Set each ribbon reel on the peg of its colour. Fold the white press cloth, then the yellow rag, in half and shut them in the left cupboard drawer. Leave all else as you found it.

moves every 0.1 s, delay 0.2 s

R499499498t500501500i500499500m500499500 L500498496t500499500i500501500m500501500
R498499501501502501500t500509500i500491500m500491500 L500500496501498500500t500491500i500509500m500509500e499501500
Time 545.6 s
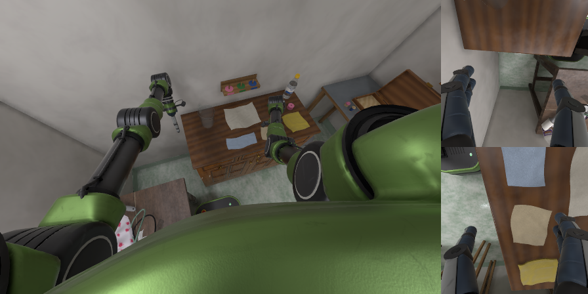C566 R583720376500600500473500596126t500425646i512574647m488574647e561640311 L433687380500600500527500404126t500575645i512426647m488426647e436601316

R496499505501505502500t500512500i500488500m500488500 L500503497502494501500t500488500i500512500m500512500e499507497
R492499511502511505500t500511500i500489500m500489500 L500509497503487501500t500489500i500511500m500511500
R488499518504517508500t500510499i500490499m500490499 L500514497505480502500t500489500i500511500m500511500
R483497522505523511500t500511500i500489500m500489500 L500520495508474502500t500489500i500511500m500511500
R480494525506527514500t500511500i500489500m500489500 L499523490510470502500t500489500i500511500m500511500
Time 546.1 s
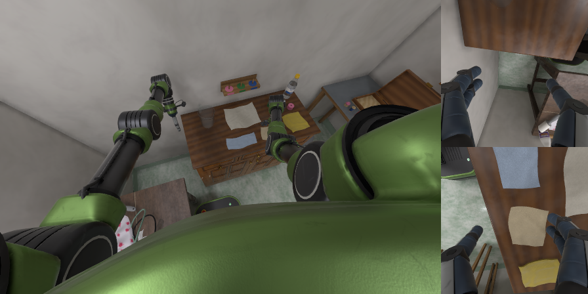C566 R581720379496600502483497598104t500439646i512560647m488560647e562637314 L433690381498600502538503407105t500562646i512440647m488440647e435606313

R478491524506528515500t500512500i500488500m500488500 L496522481513469500500t500489500i500511500m500511500
R477489522505529515500t500503500i500498500m500498500 L492519470515471498500t500489500i500511500m500511500
R477486520505529514500t500501500i500499500m500499500 L487514457517472496500t500489500i500511500m500511500
R475484518505529514500t500503500i500498500m500498500 L482508443518473493500t500498500i500502500m500502500
R474482517505530514500t500515499i500488499m500488499 L477502431517472491500t500489498i500508499m500508499
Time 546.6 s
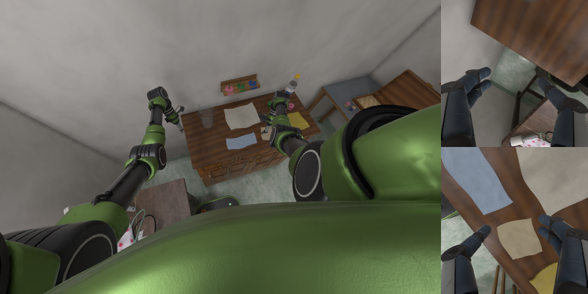C566 R573717389480597514522490597081t500450646i512549647m488549647e566633319 L431699373494598518571516432071t500545646i512456647m488456647e435634289

R473480516505531515500t500504500i500496500m500496500 L473497423515472490500t500499500i500501500m500501500
R473478515506531515500t500510499i500491500m500491500 L471493420512471489500t500488498i500509499m500509499
R472477514506531514500t500496500i500503500m500503500 L471491420509469489500t500501500i500501500m500501500
R473476512505530514500t500496500 L472491422507468489500t500501500
R473476511505529514500i500504500m500504500 L473494426506467490500
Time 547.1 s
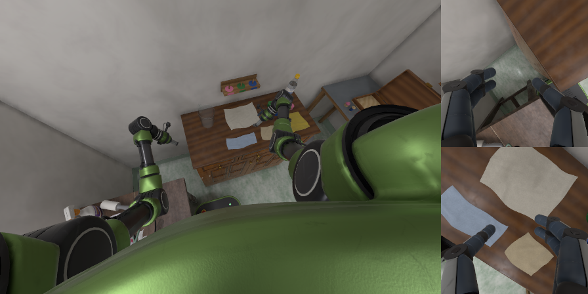C566 R562710398472591531562492578062t500460645i512540647m488540647e565638313 L421698346496594535594515468055t500535645i512464646m488464646e436653251

R476479509505525512500 L474497432506467491500
R481483506504520509500 L476501438506467492500
R487488504503514506500 L480503447505471493500
L485504460504477495500
L490503473503484497500
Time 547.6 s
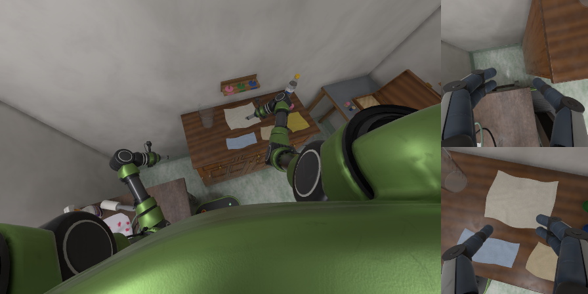C566 R553702402472585545585499553072t500455646i512544647m488544647e561645303 L411697320492591540599503513060t500539645i512462646m488462646e448655225

L494502485
hold
hold
hold
hold
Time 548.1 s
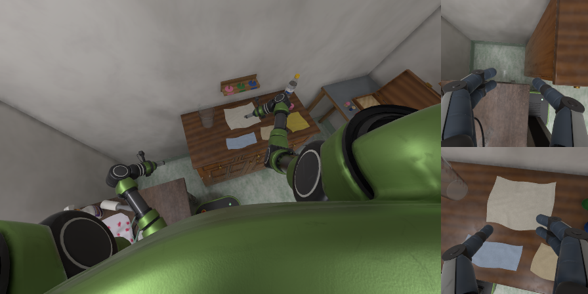C566 R552702403473584547586500551072t500455646i512544647m488544647e561645302 L408698313489591541596500527060t500539645i512462646m488462646e453654220

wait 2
R500499498
R499498498 L500499498
hold
R499498498
hold
R500499498
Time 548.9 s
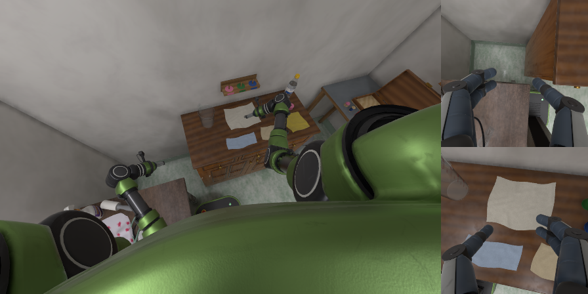C566 R552701402473584547586500551072t500455646i512544647m488544647e561645302 L408698313489591541596500527060t500539645i512462646m488462646e454654220

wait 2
R500501499 L499502499
R500507499e500508501 L499507499e499509501
R500515499e500517501 L499516499e499518501
R500525499e500524501 L500525499e500525500
R500531499e500526502 L500532499e500527500
R500531499e500526502 L500532499e500527500
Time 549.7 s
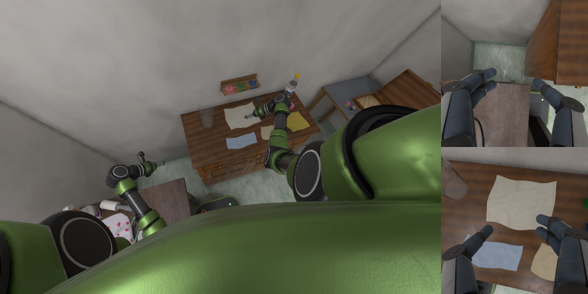C566 R553701402473584547586500551072t500455646i512544647m488544647e561646302 L408698313489591541596500527060t500539645i512462646m488462646e454655220

R500529499e500526501 L500529499e500527500
R500526499e500527501 L500527499e500527500
R500521499e500527500 L500522498e499528501
R499513499e500522500 L500514499e499522501
R499506499
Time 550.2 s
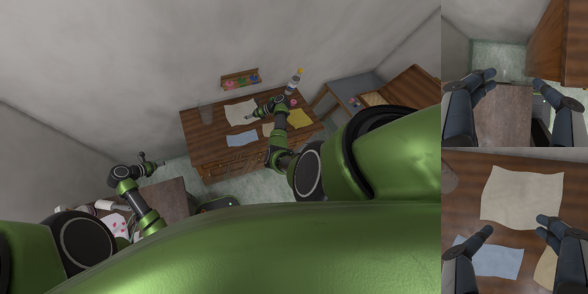C566 R553703402473584547586500551072t500455646i512544647m488544647e561646302 L408699313489591541596500527060t500539645i512462646m488462646e454655220

hold
hold
hold
hold
B501496500
B502489500
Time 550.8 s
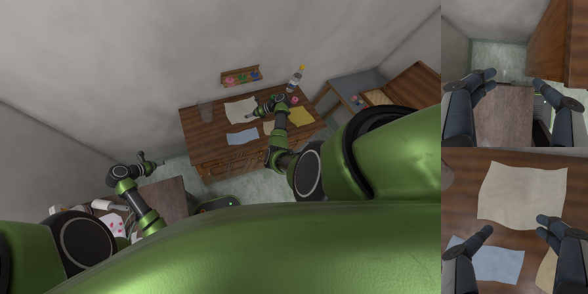C566 R552701402473584547586500551072t500455646i512544647m488544647e561645302 L408697313489591541596500527060t500539645i512462646m488462646e454654220

L501500499 B503481501
R503501500500500501500 B504473501
B506465501
B507459501
B508453501
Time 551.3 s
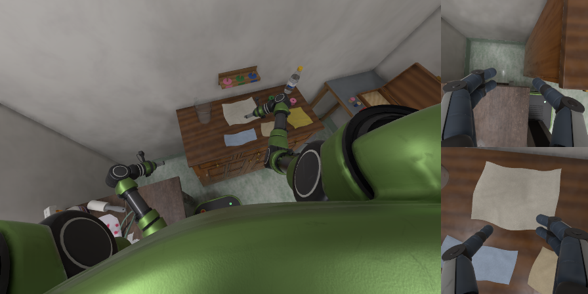C566 R553701403473584547586499551072t500455646i512544647m488544647e564645303 L409698313489591541596500527060t500539645i512462646m488462646e457654221

B508448501
B509443501
B510440501
B511438502
B510437502
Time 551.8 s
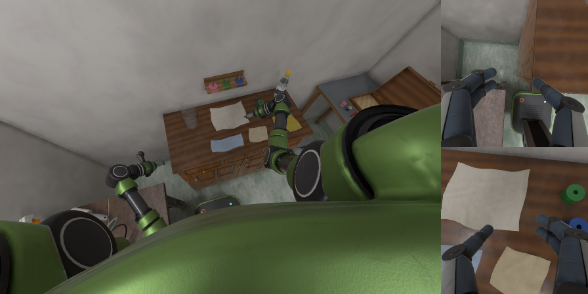C566 R553701402472584547586500551072t500455646i512544647m488544647e565645304 L409698313489591541596500527060t500539645i512462646m488462646e458654222

B510436501
B510437501
B510439502
B510443502
B509447501
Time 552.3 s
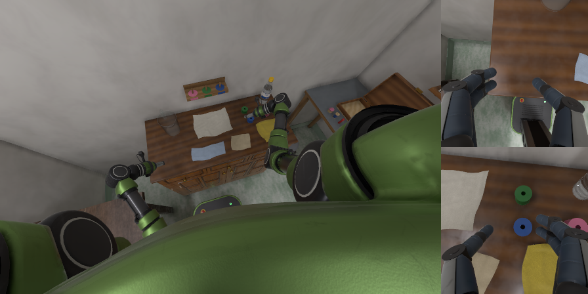C566 R552701402472584547586500551072t500455646i512544647m488544647e563645303 L408698312489591541596500527060t500539645i512462646m488462646e456654221

B508452501
B507458501
B506465501
B505472500
B503479500
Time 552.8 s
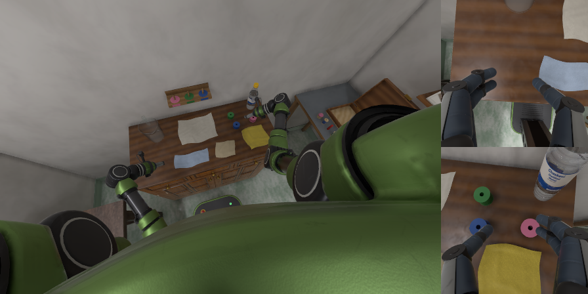C566 R552701402472584547586500551072t500455646i512544647m488544647e561645302 L408698312488591541596500527060t500539645i512462646m488462646e454654220

B502487500
hold
hold
Rt500501500i500499500m500499500 B500500500
R498499498500503500500t500505500i500495500m500495500
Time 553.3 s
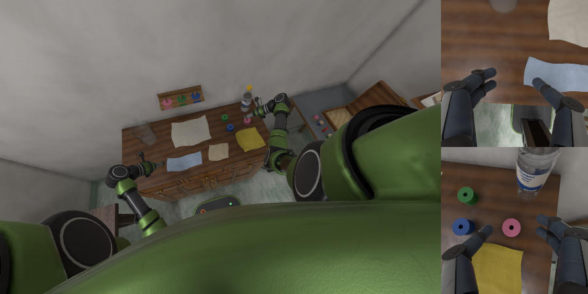C566 R551701402472584547586500551072t500455646i512544647m488544647e559645301 L407698312488591541596500527060t500539645i512462646m488462646e452654219

R498501498500508500500
R496503497500514500500t500505500i500495500m500495500
R493506496500518500500t500504500
R492513495500518500500t500501500i500499500m500499500
R492522495500515500500i500499500m500499500
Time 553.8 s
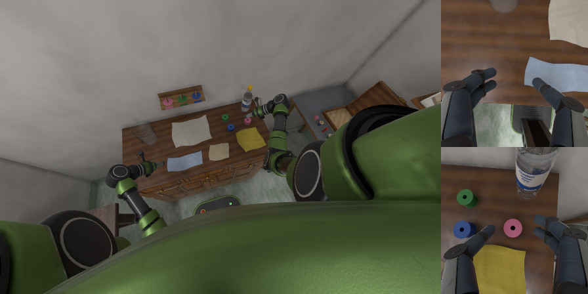C566 R551702402477584549590500543062t500460646i512539647m488539647e558648297 L408698313489591541596500527060t500539645i512462646m488462646e453654220

R494531496501510500500
R497535498
R499534499
R500530499500501500500t500504500i500496500m500496500
R500522499t500505500i500495500m500495500
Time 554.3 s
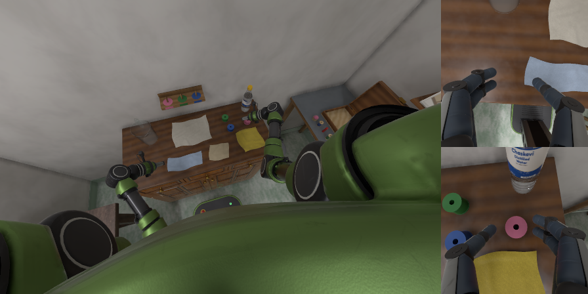C566 R549712401485584553596500527060t500461646i512538647m488538647e557649294 L408698313489591541596500527060t500539645i512462646m488462646e454654220

R500515499t500505500i500495500m500495500
R500508499t500505500i500495500m500495500
R500504498t500505500i500495500m500495500
Rt500505500i500495500m500495500
Rt500505500i500495500m500495500
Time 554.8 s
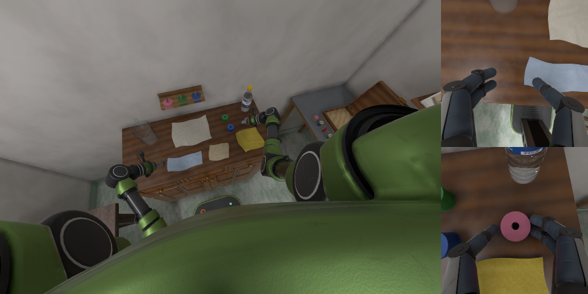C566 R549720401485584552596500527049t500467646i512532647m488532647e557649295 L408698313489591541596500527060t500539645i512462646m488462646e454654220

Rt500501500i500499500m500494500
Rt500501500i500499500m500499500
Rt500507498i500494498m500495498
R500498499t500514496i500490497m500491497
R500494499t500517495i500487497m500488497
R499487499
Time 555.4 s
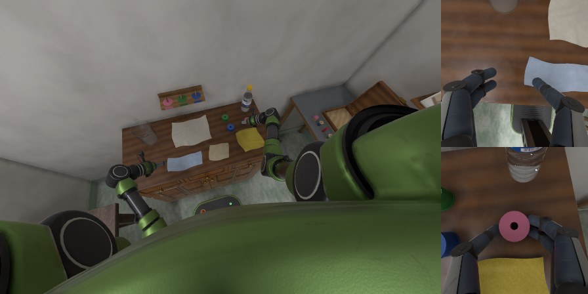C566 R549720401486584552596500527041t500470645i512529646m488528646e557649295 L408698313489591541596500527060t500539645i512462646m488462646e454654220

R496476499
R489467498
R476461497
R461460494
R445462492
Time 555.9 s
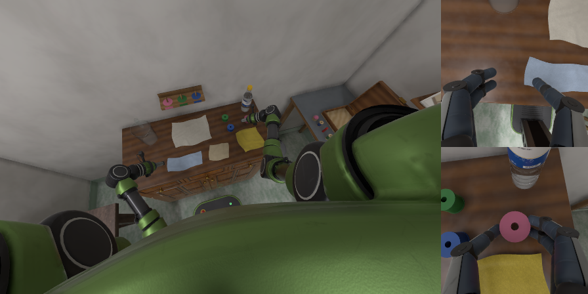C566 R546711401486584552596500527040t500472645i512529646m488528646e556650292 L408698313489591541596500527060t500539645i512462646m488462646e454654220

R433464491
R427465490
R424465490
R423466489
R423466489
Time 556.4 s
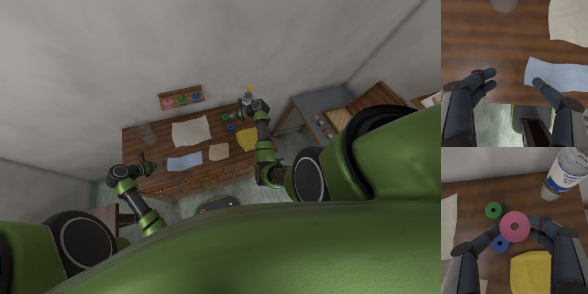C566 R521697398486584552596499526040t500472645i512529646m488528646e549652287 L408698313489591541596500527060t500539645i512462646m488462646e454654220

R423466489
R423465490
R423465490
R423466489
R422465490
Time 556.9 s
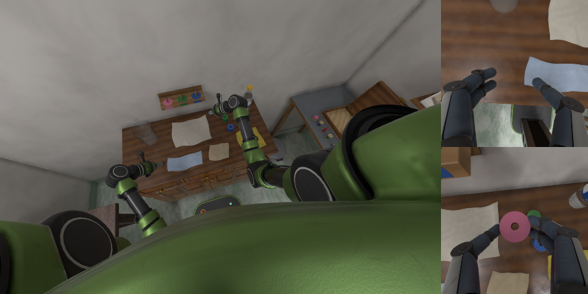C566 R490684394486584552596499526040t500472645i512529646m488528646e541651289 L408698313489591541596500527060t500539645i512462646m488462646e454654220

R423466489
R423466490
R423466490
R423466491
R423466491
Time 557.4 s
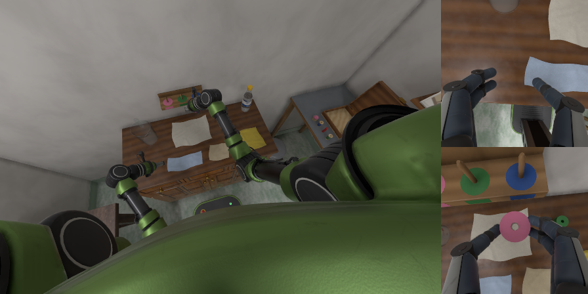C566 R459671391486584552596499526040t500472645i512529646m488528646e529646296 L408698313489591541596500527060t500539645i512462646m488462646e454654220

R426467491
R432470491
R445475493
R460481494
R477488496
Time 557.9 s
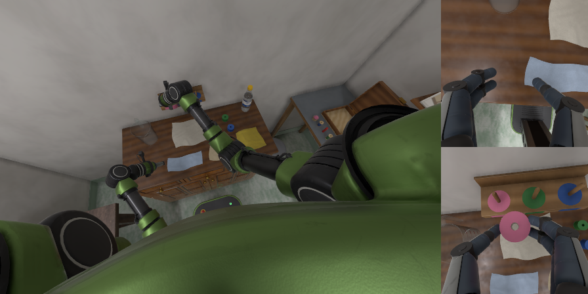C566 R431659388486584552596499526040t500472645i512529646m488528646e512636303 L409698313489591541596500527060t500539645i512462646m488462646e454654220

hold
hold
hold
hold
hold
